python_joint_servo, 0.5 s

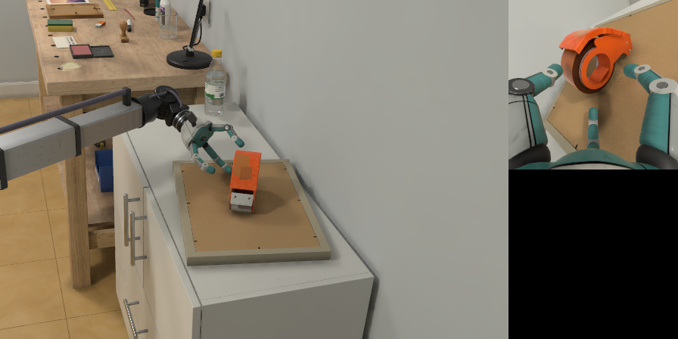R joints -30 183 183 -69 -89 -116, 866 209 94, 48 -80 -35, -54 4 -84, 99, tips 0 -58 147, 50 29 147, -50 29 147. Torso joints 520. Camera 345 -1273 924, 33 82 -48, 94 -34 8
arm.servo_j([-0.528, 0.183, 0.183, -1.211, -1.556, -2.030])
arm.gripper.move(0.099)
arm.move_thumb(0.000, -0.058, 0.147)
arm.move_index(0.050, 0.029, 0.147)
arm.move_middle(-0.050, 0.029, 0.147)
torso.move(0.520)

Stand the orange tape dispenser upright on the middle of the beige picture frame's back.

arm.servo_j([-0.527, 0.183, 0.183, -1.210, -1.555, -2.030])
torso.move(0.553)
